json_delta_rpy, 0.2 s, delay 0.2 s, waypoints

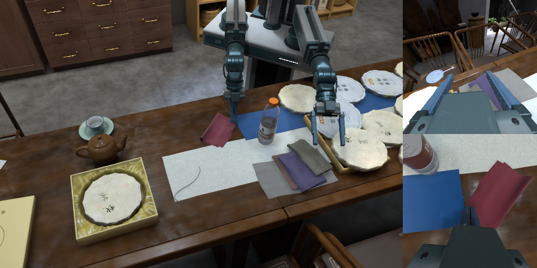R 559 60 19, 26 16 -95, 52 -85 0, 2. L 630 433 142, 82 37 -44, 41 -91 0, 80. Camera 1500 399 982, -61 -32 -73, -46 89 0

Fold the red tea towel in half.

{"right": {"position": {"x": -0.8, "y": -0.2, "z": 1.5}, "grip": 0.22}, "left": {"position": {"x": -0.1, "y": 0.0, "z": 1.4}, "rotation": {"roll": 0.0, "pitch": 0.1, "yaw": 0.0}}}
